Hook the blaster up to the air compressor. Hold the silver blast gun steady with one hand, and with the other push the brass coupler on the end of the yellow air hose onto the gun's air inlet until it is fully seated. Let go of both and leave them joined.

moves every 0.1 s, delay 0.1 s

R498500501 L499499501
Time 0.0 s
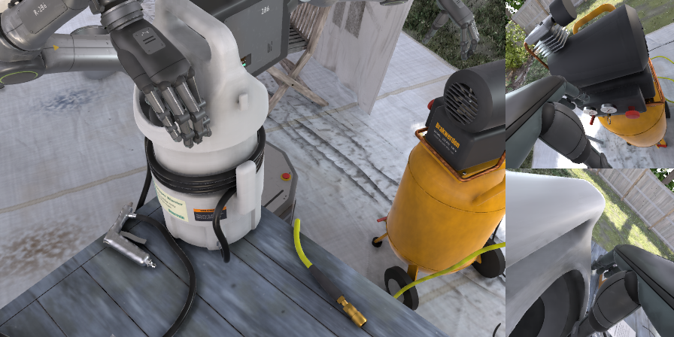C546 R468619399500600500574500433114t518487647i525624648m505624649r485625645l467623622e383614439 L657686565500600500426500567114t518513647i525376648m505376649r485375645l467377622e632678655

Lm500502500
Li498500500m500523498r500512501l500503501
Li495500500m500552482r500549492l502526508
Li494500499m502564454r502570465l507563495
Li495500499m503546449r503559437l509572462
Lm502520464r503527445l506547446
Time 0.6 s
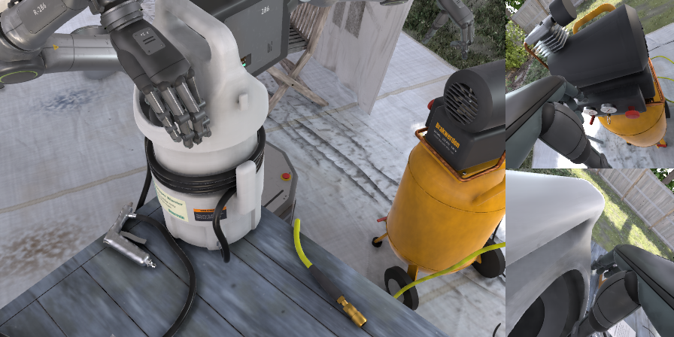C546 R468619399500600500574500433114t518487647i525624648m505624649r485625645l467623622e383614439 L657686565500600500426500567088t518513647i520377648m506439617r486438623l471426626e632678655

Lr501505470l502513457
Lm500501492l499498481
Lr500500498l500498494
Lr500500499l501499497
Rt500501501i500498501m500498500r500498500l500499501 L500497501499500499500t500499501i500508502l501500498
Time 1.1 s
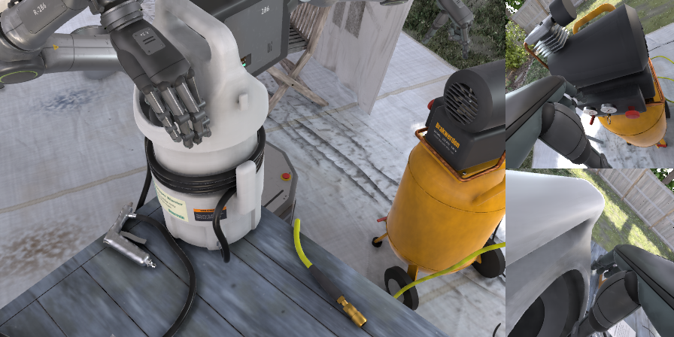C546 R468619399500600500574500433114t518487647i525624648m505624649r485625645l467623622e383614439 L657686565500600500426500567083t518513647i518376647m507448589r488452579l474453573e632678655

R496498500501502500500t500505501i500495501m500495500r500495500l500496502 L500485500497501492500t500495501i500511502
R493495499501505499500t500508501i500492501m500492500r500492500l500494503 L498469499493502484500t500492501i500513501
R489491497502508499500t500510500i500491500m500490500r500490500l500493503 L492447497489506473500t500489501i500512500
R487489496503511498500t500510500i500490500m500489500r500489500 L484432493486510466500t500490501i500511500
R485489494504513499500t500510500i500490500m500489500r500489500l500496502 L480424484482513463500t500494499i500510500
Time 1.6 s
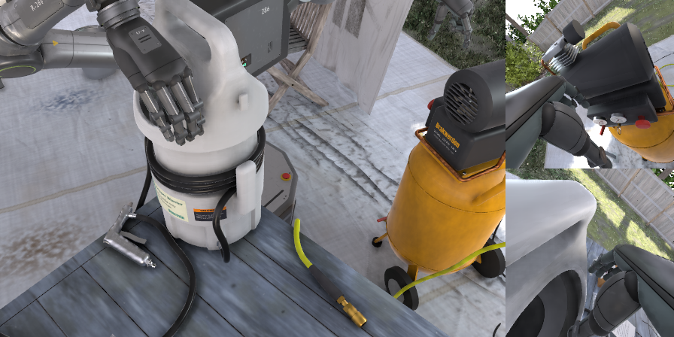C546 R467617398501600502571501429099t518498648i525614649m505615649r485615645l467616626e382612441 L657676564518598493429518568064t518502650i518393649m507448589r488452579l475454571e631672660

R484488494504514498500t500511500i500490500m500489500r500490500l500495503 L481423474477515465500t500496498i500510500
R485488494504514498500t500511500i500490500m500489500r500490500l501492503 L492426464472515470500t500494499i500505500
R486488493504513498500t500511500i500490500m500489500r500489500l501491503 L505429456468514475500t500492500i500504500
R486488493504513499500t500511500i500489500m500489500r500489500l500492501 L513430453465513477500t500490500
R486488494503514499500t500509500i500491500m500495500r500495500l499495499 L516429454462513478500t500494500
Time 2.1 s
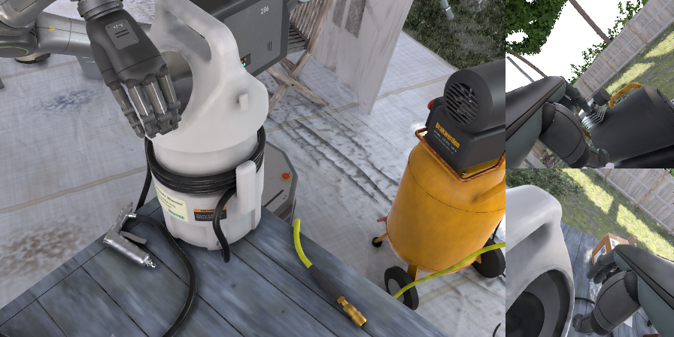C546 R461613395504600508557504418066t518514648i525597650m505597649r485598645l468602631e381604448 L655645551552575458459565564048t518492648i518404649m507448589r488452579l475454571e626655670

R485488495503514499500t500502500i500496500m500495500r500495500l499495498 L513426459461514475500t500495500
R484489495503514498500t500502500i500497500m500497500 L508424464461514473500t499500500
R484490495503514498500i500497500m500499500r500497500l500496499 L500427468463514469500t500494500i500506500m500500499r500500499l500500499
R484491495503514498500t500510499i500493499m500498500 L493432470465513467500t500499500i500501500r501500500l501500500
R485491495503514499500t500501500i500500499m500499500 L487439470467515466500t500497500i500501500r501500500l501500500
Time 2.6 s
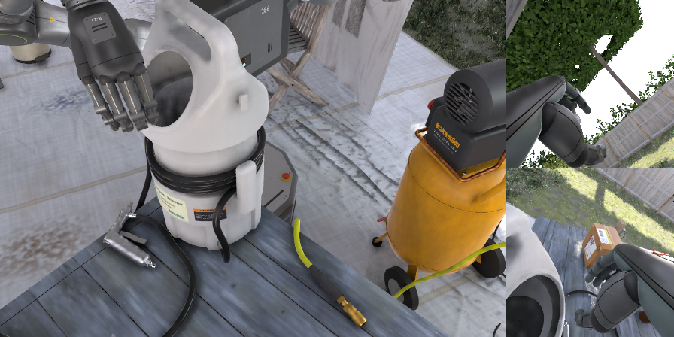C546 R456609393508599511541507409052t518520648i525589650m505591649r485591645l468594630e381600451 L659614534558525422497596528039t518485648i518408649m507448588r488452578l475454571e633674654

R485491496503513499500t500499500i500502500 L484445470469517467500i500497500r500500501
R487492497502511499500t500497500 L484456472475518474500r499500500
R490494499501509499500t500499500 L486466475481518481500
R492495499501507499500 L487475477486517487500
R492495500501506499500 L489477480488517489500
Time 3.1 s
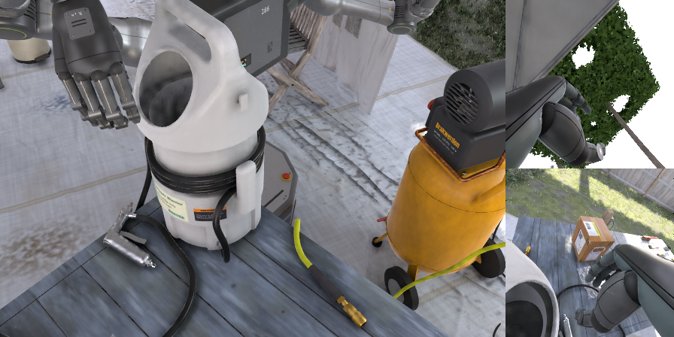C546 R451606391512598513526510404050t518522648i525590649m505590649r485591645l468593630e382598453 L653593522539477411534594491039t518484648i518406649m507448588r488452579l475454571e637691627

R492495500501506499500 L488478480490516490500
R492495499501507499500 L484477475491515489500
R492495499501508499500 L479477469493514488500
R491495499501509499500 L475477463495513487500
R490494499502510499500 L471476454499510486500
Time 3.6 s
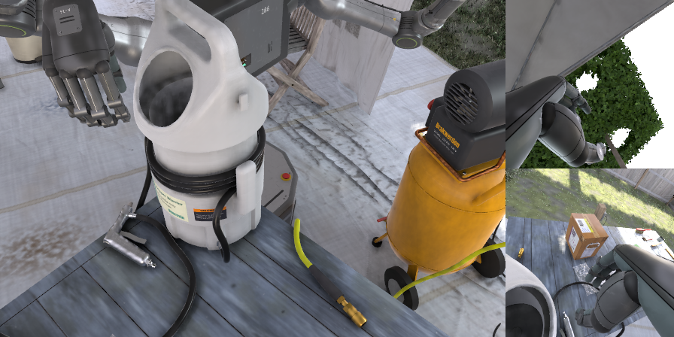C546 R449605390514598514517511402050t518522648i525590649m505590649r485591645l468593630e382597454 L646584512515462409544585471039t518484648i518405649m507448588r488452579l475454571e638692605

R488493499502510498500 L468474447501507485500
R487492499502511498500 L464472439504505484500
R487491498501512498500 L461469433505504483500
R487490498501514498500 L456470428507503482500
R487489499501514498500 L453474426509502482500
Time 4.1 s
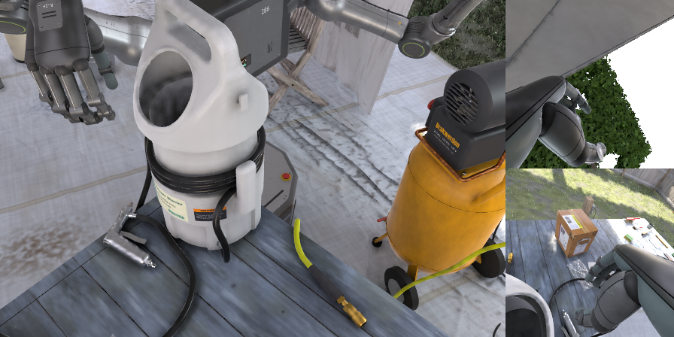C546 R445602388519597514502513401050t518522648i525590649m505590649r485591645l468593630e382595456 L632574489498462408558575468039t518484648i518405649m507448588r488452579l475454571e636683576

R487488500501514498500 L449481426513501483500
R486487500501514498500 L446488428517500485500
R487486501501514498500 L443494429520499486500
R487485501501514498500 L442497429521498486500
R487485501500514498500 L442498429522497486500
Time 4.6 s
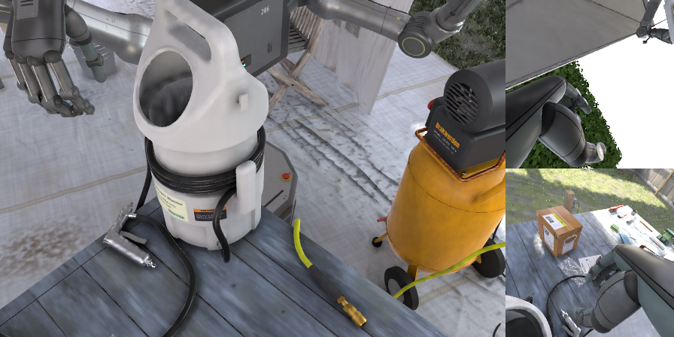C546 R440597387524596511484515403050t518522648i525590649m505590649r485591645l468593630e383592459 L611569459490481402573565480039t518484648i518405649m507448588r488452579l475454571e626665549

R488485501500514497500 L441498429522497487500
R488484501500514497500 L439501431524496487500
R488484502500514497500 L435506435526493486500
R489484502500514498500 L432512442528489485500
R490484502500514498500 L431518451529485485500
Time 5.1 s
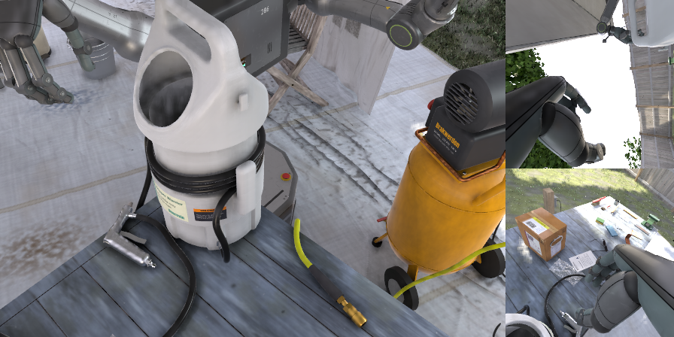C546 R435592387529595507466517407050t518522648i525590649m505590649r485591645l468593630e385587463 L588572430494514401584554503039t518484648i518405649m507448588r488452579l475454571e610646529

R490484502499513498500 L430522456530483484500
R490484502499513498500 L428526458532480484500
R490484503499513498500 L429527459531480483500
R491486503499511498500 L435524464528482485500
R493489503499509498500 L449519473522486488500
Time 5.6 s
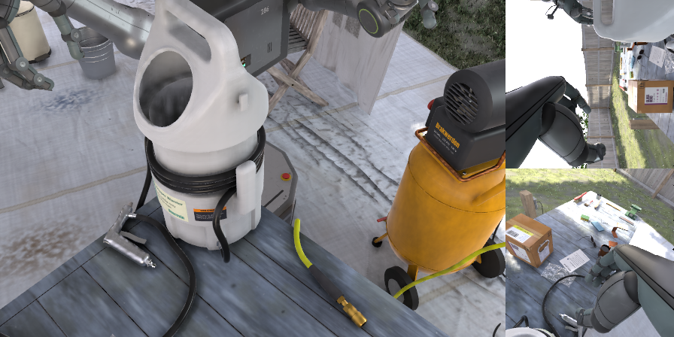C546 R431586386533595500450518415050t518522648i525590649m505590649r485591645l468593630e387582466 L561583412522551417588526539039t518484648i518405649m507448588r488452579l475454571e583629515

L470511486
L487505495506495496500
R501497502
hold
hold
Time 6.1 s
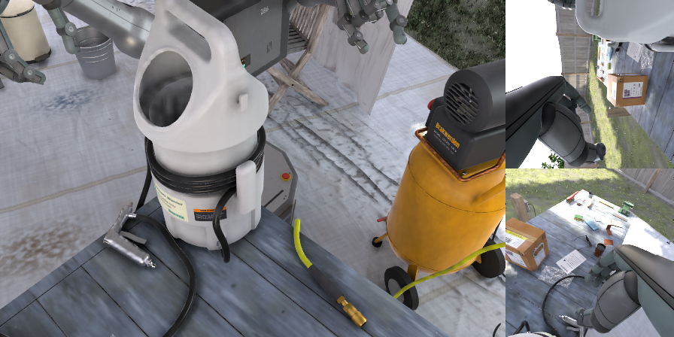C546 R430584386534594498445518418050t518522648i525590649m505590649r485591645l468593630e389580468 L552588406535561429585511551039t518484648i518405649m507448588r488452579l475454571e566617511

R499499502
hold
hold
R500498504 L500498504
L500497505
hold
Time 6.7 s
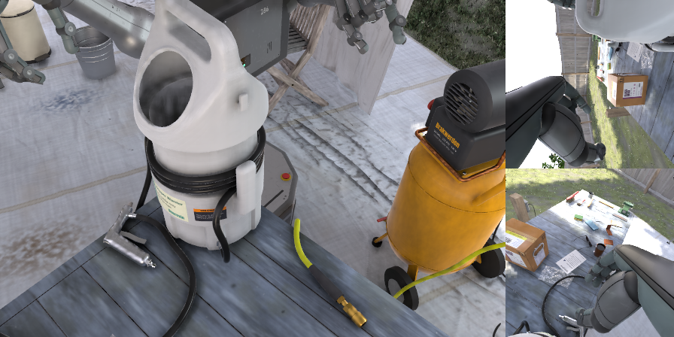C546 R430584386534594498446518418050t518522648i525590649m505590649r485591645l468593630e389580468 L552588406535560429585511551039t518484648i518405649m507448588r488452579l475454571e566617511

hold
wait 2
L500500502
R500502503 L500502502
R500505503e502506498 L500506502e498505500
R500510502e503511498 L499510502e497509500
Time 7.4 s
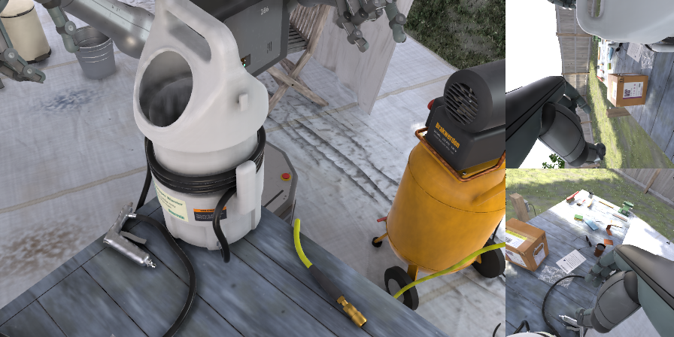C546 R430584387534594498446518418050t518522648i525590649m505590649r485591645l468593630e388580468 L552587407535560428585511551039t518484648i518405649m507448588r488452579l475454571e566617511

R500515501e504515499 L499515502e497513501
R500519502e503519498 L500519502e498517500
R500523502e502524498 L500523502e498522500
R500527503500500500500e501528498 L500527502e498527500
R500531502e500532497 L500531502e499531499
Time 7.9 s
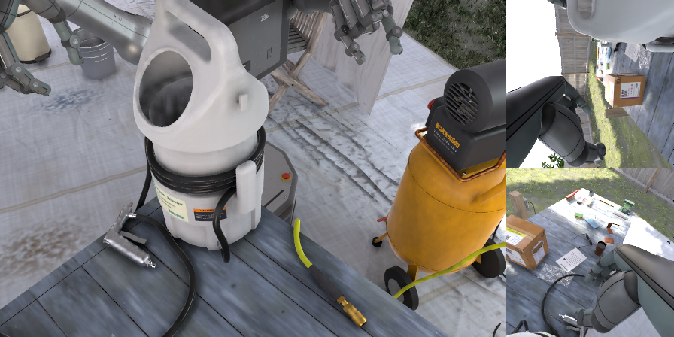C546 R430590387534594498446518418050t518522648i525590649m505590649r485591645l468593630e389587468 L552594407535561429585511551039t518484648i518405649m507448588r488452579l475454571e566623511

R500534502e497535495 L500535502e500535498
R500534502e497535495 L500534502e500535498
R500532502e498534495 L500533502e499533499
R500530502e500531497 L499529503e498529500
R500529502e501531497 L499530503e498530500
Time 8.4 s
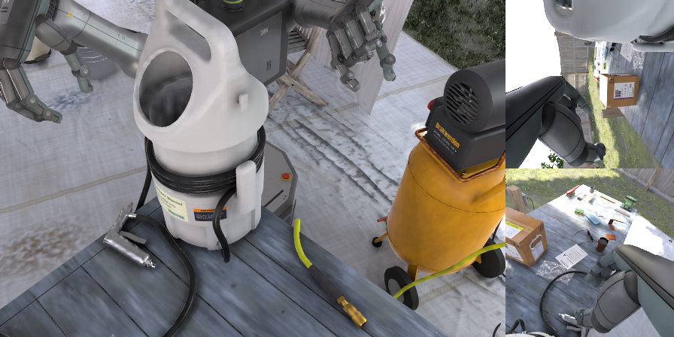C546 R430603387534594498445518418050t518522648i525590649m505590649r485591645l468593630e387600467 L552607407535560429585511551039t518484648i518405649m507448588r488452579l475454571e567637511

R500529502e501531497 L499529503e498529500
R500529502e501531497 L500530502e498529500
R500528502e502530498 L500528502e498527500
R499528502e502530498 L500528502e498527500
R500529502e501530498 L500529502e498528500
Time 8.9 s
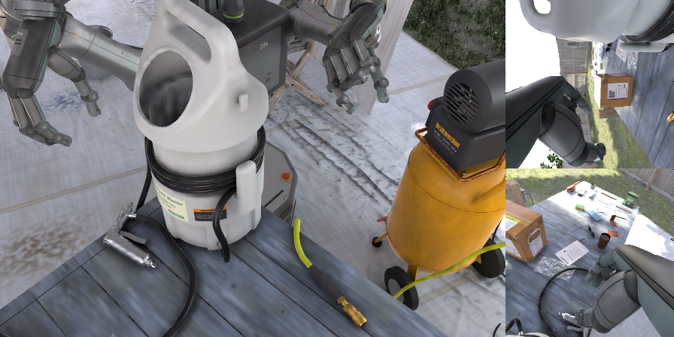C546 R430615387534594498446518418050t518522648i525590649m505590649r485591645l468593630e387612467 L552619407535561429585511551039t518484648i518405649m507448588r488452579l475454571e567649511

R500528502e502530498 L500528502e498528500
R500530502e501531497 L500530502e498529500
R500530501e500532497 L500530502e498530500
R500529502e500531497 L500530502e499529500
R500528502e501530498 L500528502e498528500
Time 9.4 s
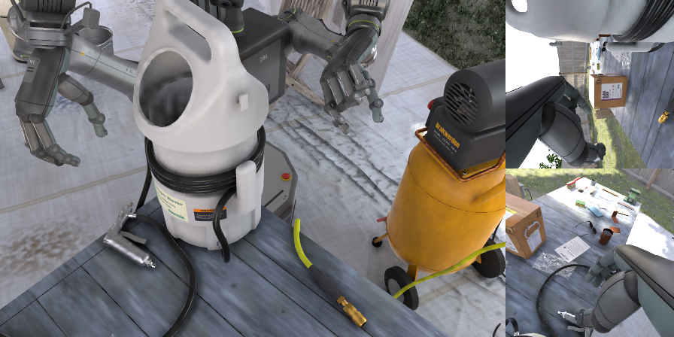C546 R430627387534594498446518418050t518522648i525590649m505590649r485591645l468593630e387623467 L552631407535560429585511551039t518484648i518405649m507448588r488452579l475454571e567660511

R500529502e501530498 L499529502e498529500
R500528502e502530499 L499528502e498528500
R500529502e501531498 L500530502e498529500
R500528501e502530498 L500529502e498528500
R500529502e501531498 L500529502e499529500
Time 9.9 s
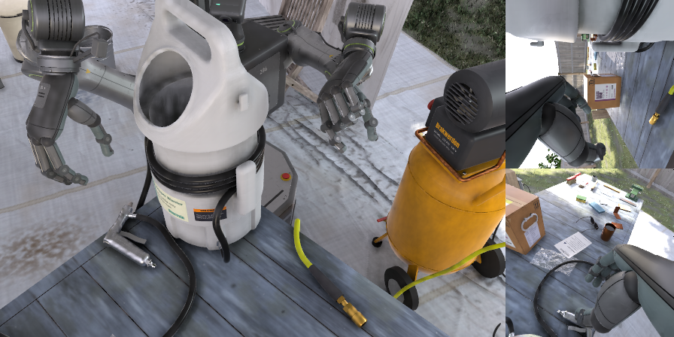C546 R430639387534594498446518418050t518522648i525590649m505590649r485591645l468593630e387635467 L551642407535560429585511551039t518484648i518405649m507448588r488452579l475454571e567672511

R500530501e500531497 L500529502e499529500
R499529502e501530498 L500528502e498528500
R499529502e501530498 L500529502e498528500
R500530502e501531498 L500531502e499530500
R500529502e501531498 L500530502e498530500
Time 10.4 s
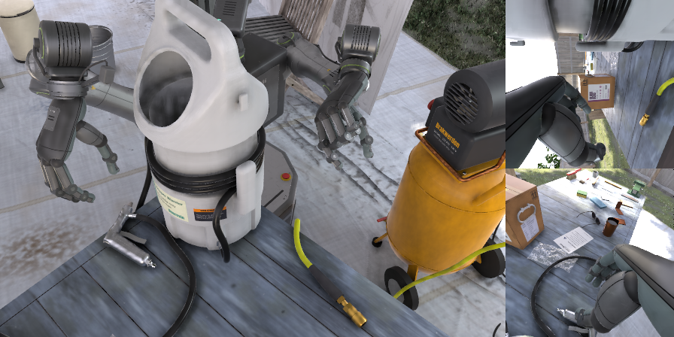C546 R430651387534594498446518418050t518522648i525590649m505590649r485591645l468593630e387647467 L552654407535560429585511551039t518484648i518405649m507448588r488452579l475454571e567684511

R500529501e501530498 L500529502e498529500
R500529501e501531498 L500529501e498529500
R500529502e501531498 L499529502e498529500
R500529502e501531498 L500530502e498529500
R500529502e501531498 L500530502e499530500
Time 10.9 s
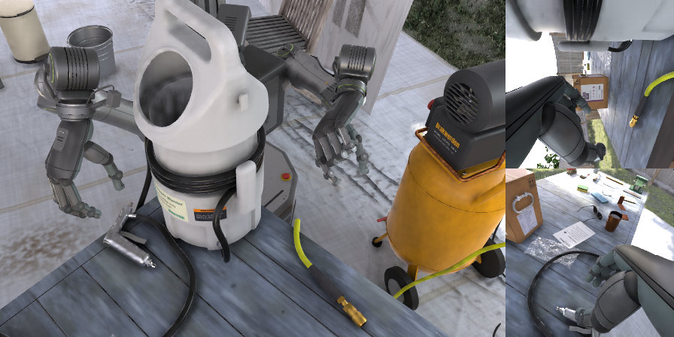C546 R430663387534594498446518418050t518522648i525590649m505590649r485591645l468593630e387659467 L552666407535560429585511551039t518484648i518405649m507448588r488452579l475454571e567696511

R500529501e501530498 L500529501e498529500
R500529501e501530498 L500529501e499529500
R500529501e501530498 L500529501e498528500
R500527502e502529499 L499527502e498527500
R500524502e504526500 L500524502e497524501
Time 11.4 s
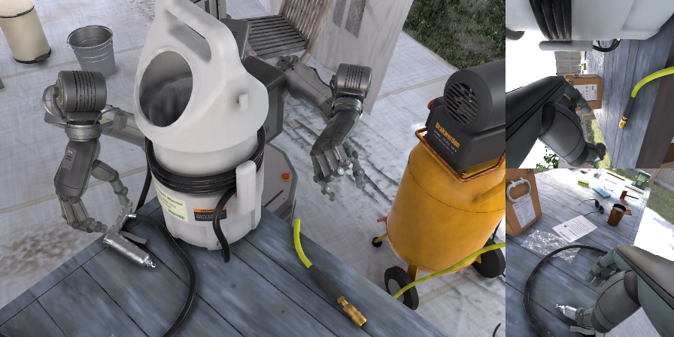C546 R430674387534594498446518418050t518522648i525590649m505590649r485591645l468593630e388671467 L552678407535560429585511551039t518484648i518405649m507448588r488452579l475454571e567708511

R500520502e506522501 L500520502e497519502
R500516501e505518500 L500516502e498515501
R500512501e503514499 L500512502e498512501
R499507501 L500507502
hold
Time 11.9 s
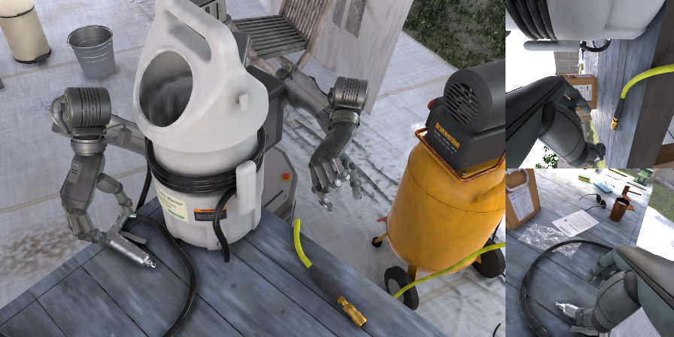C546 R430683387534594498446518418050t518522648i525590649m505590649r485591645l468593630e389679468 L552686407535561429585511551039t518484648i518405649m507448588r488452579l475454571e566715511

hold
hold
L500501501
R500504502e501505498 L500505501e498504500
R500512502e501513498 L500513501e498512500
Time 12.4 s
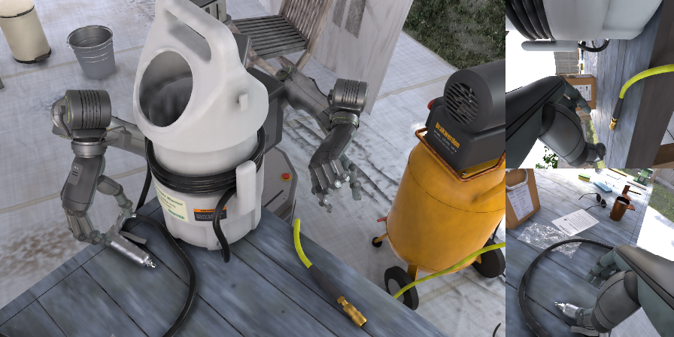C546 R430684387534594498446518418050t518522648i525590649m505590649r485591645l468593630e389680468 L552687407535560428585511551039t518484648i518405649m507448588r488452579l475454571e566717511

R500522502e500524498 L500522501e499522500
R500530501e498532496 L500531501e500531499
R500535501e495537495 L500535501e500537498
R500534501e496536495 L500535502e500536498
R500532501e499533497 L500531502e499532499
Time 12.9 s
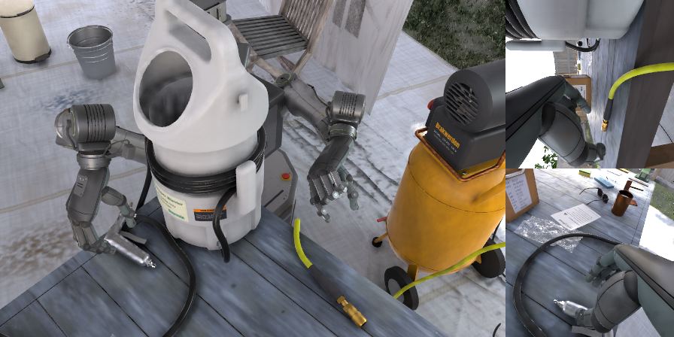C546 R430694387534594498446518418050t518522648i525590649m505590649r485591645l468593630e388689468 L552697407535560429585511551039t518484648i518405649m507448588r488452579l475454571e566725511

R500526501e504527500 L499526502e498525501
R500517502e506519502 L499517502e497516502
hold
hold
hold
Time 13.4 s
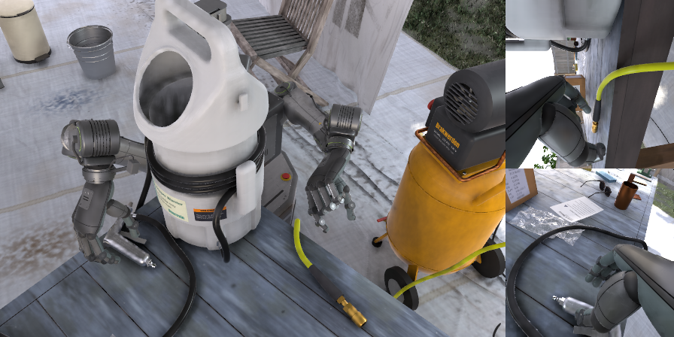C546 R430702387534594498446518418050t518522648i525590649m505590649r485591645l468593630e389698468 L551706407535561429585511551039t518484648i518405649m507448588r488452579l475454571e566735511

R500500501 L500500501
hold
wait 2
R503504502t500501500i500499500r500498500l500498500
R506510502t500506500i500497500m500498500
R510518503t500501500i500498500m500499500
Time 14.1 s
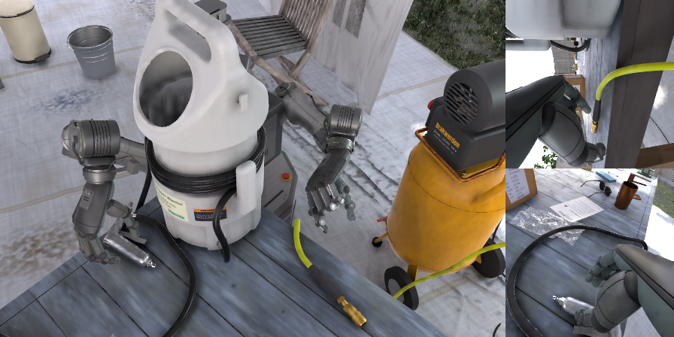C546 R430703387534594498446518418050t518522648i525590649m505590649r485590645l468592630e389699468 L552706407535560429585511551039t518484648i518405649m507448588r488452579l475454571e566735511

R512523503t500504500i500497500m500498500r500499500
R512524502t500499500i501500500
R510521502t500499500i500501500
R507516501i500501500
R505512501
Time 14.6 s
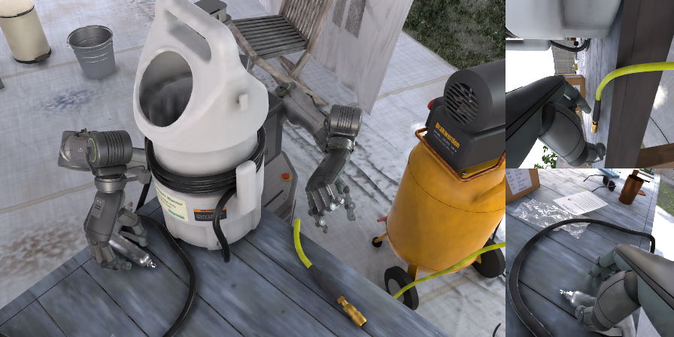C546 R434711388534594498445518418045t518525648i525587649m505587649r485588645l468591630e384705464 L552706407535560429585511551039t518484648i518405649m507448588r488452579l475454571e566735511

hold
hold
hold
hold
Rt500503500i500496500m500497500r500497500l500496500
Rt500505500i500495500m500495500r500495500l500495500
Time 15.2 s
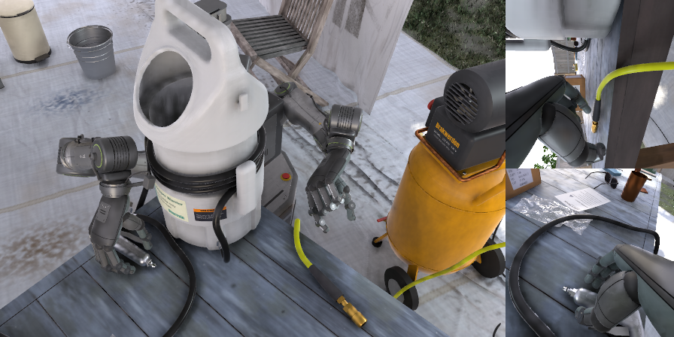C546 R436714388534594498446518418046t518524648i525588649m505587649r485588645l468591630e383708462 L552706407535560429585511551039t518484648i518405649m507448588r488452579l475454571e566735511

Ri500495500m500495500l500495500
Rt500504500i500495500m500495500r500495500l500495500
Rt500504500i500495500m500495500r500495500l500495500
Rt500504500i500495500m500495500r500495500l500495500
Rt500504500i500494500m500495500r500495500l500495500
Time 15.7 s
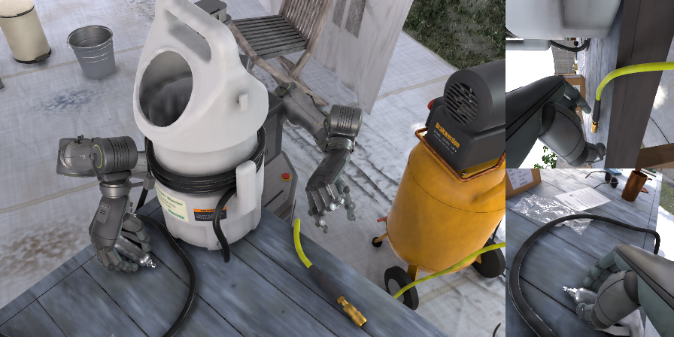C546 R436714388534594498446518418031t518530648i525579649m505579649r485580645l467582630e383708462 L552706407535560429585511551039t518484648i518405649m507448588r488452579l475454571e566735511

R500499501t500499500i500494500m500495500r500495500l500495500
Ri500494500m500495500r500495500l500495500
Ri500494500m499500500r500495500l500495500
Ri500496500m500501500r499500500l500495500
Rt501518496i499493497m500496498r500498499l500495500
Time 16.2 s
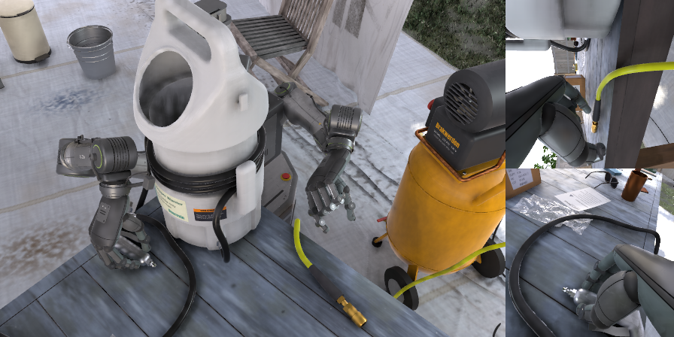C546 R436714388534594498446518418026t518529648i525571650m505574649r485574645l467575630e383708462 L552706407535560429585511551039t518484648i518405649m507448588r488452579l475454571e566735511

Rt503534489i499486494m501491497r500496499l500496500
Rt505545482i499479491m501488495r501494498
Rt504542483i499478491l501497499
Rt504542482i499476490m500487495r501494498l501497499
hold
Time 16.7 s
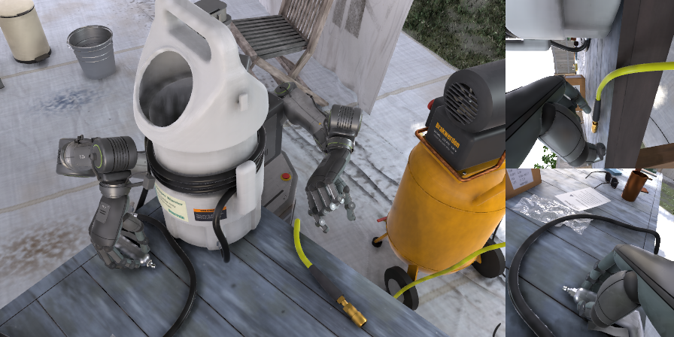C546 R436714388534594498446518418021t519534648i525571649m505573649r485573645l467571630e383708462 L551706407535560428585511551039t518484648i518405649m507448588r488452579l475454571e566735511

hold
hold
R499500493500499500500
R497500484501497500500
R496500475501495500500
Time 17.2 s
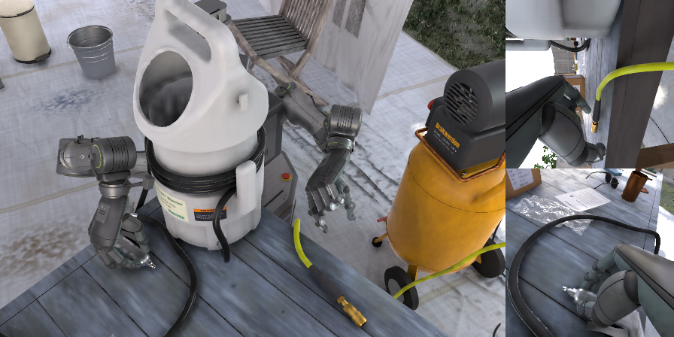C546 R435714387534594498446518418020t519533648i528569649m504572649r486572644l468569629e383708462 L552706407535560428585511551039t518484648i518405649m507448588r488452579l475454571e566735511

R496501472501495500500t504543482i496480492
R497501479500496500500
hold
R499502495
hold
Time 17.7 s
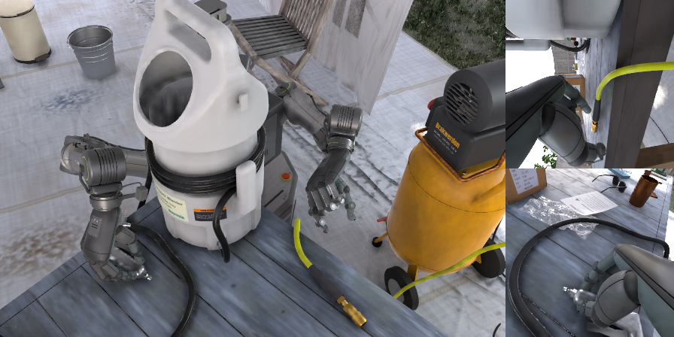C546 R434714379534594501451519415018t519534648i527568649m504571649r486571644l468569629e387705461 L552706407535560428585511551039t518484648i518405649m507448588r488452579l475454571e566735511

hold
hold
hold
R500499501500500500500
hold
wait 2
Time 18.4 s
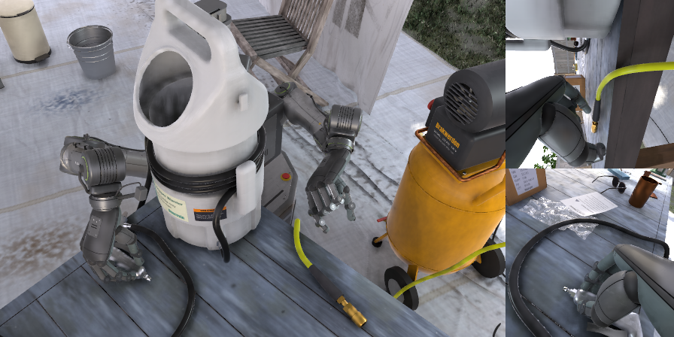C546 R434713379535594500451518415018t519534648i527568649m504571649r486571644l468569629e387705460 L552706407535560429585511551039t518484648i518405649m507448588r488452579l475454571e566735511

R500499501
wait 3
Rt503540482m501487494r500496499
hold
Rt502528490i498487495m501491496r500497499
Rt500509498i499496499m500497499r500499500
Rt500499500i500501500m500501500r501500500
Rr500501500l500501500
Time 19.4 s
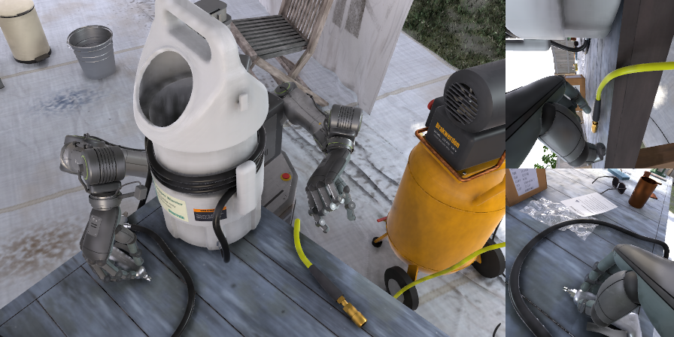C546 R434713379535594500451518415016t519535648i526567649m505572649r485571644l468569629e387705461 L552706407535560428585511551039t518484648i518405649m507448588r488452579l475454571e566735511

Rt500500499i500501500m500501500r500501500l500502500
Ri500501500m500501500r500502500
Rt500498500i500504500m500504500r500504500l500504500
Rt499495500i500511500m500507500r500507500l499510500
Rt499493500i500516500m500508500r500509500l500511501
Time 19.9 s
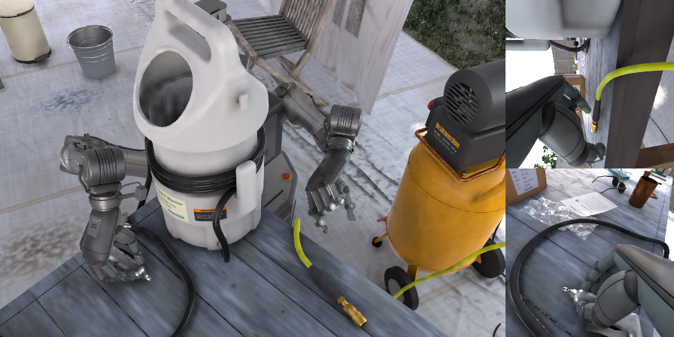C546 R434713379535594500451519415024t519531648i527571649m505575649r486575645l468572629e387705461 L552706407535560429585511551039t518484648i518405649m507448588r488452579l475454571e566735511

Rt499495500i499511500l499511501
Rt499500501i499504501
Rt500503501
R500499502499500501500t500503500
R500502503497501503500
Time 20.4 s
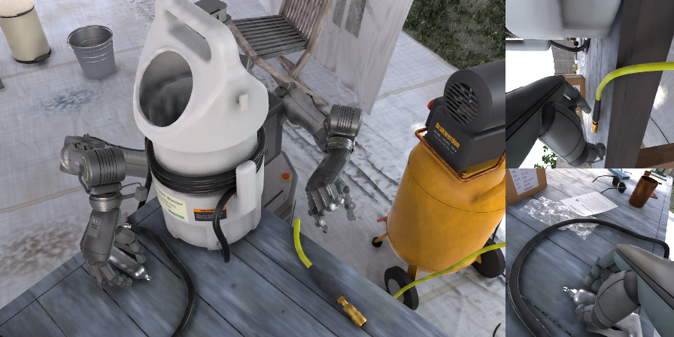C546 R434713379534594501451519415037t518528648i526583650m504582649r486583645l467585630e387705461 L552706407535560429585511551039t518484648i518405649m507448588r488452579l475454571e566735511

R499505504494502506500
R499507505492502507500
R499506506491502508500
hold
R500502503496501503500t499502500r499501501
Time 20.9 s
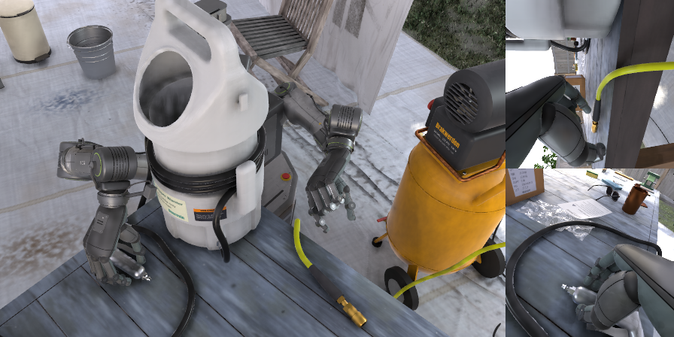C546 R434715380527596491448507415036t518528648i526583650m505582649r486582644l467585630e384709460 L552706407535560428585511551039t518484648i518405649m507448588r488452579l475454571e566735511

hold
hold
hold
Ri499498500r499501501l500499500
Rt500501500i499495500m500496500r499497501l500496500
Ri500494500m500495500r499496500l500495500
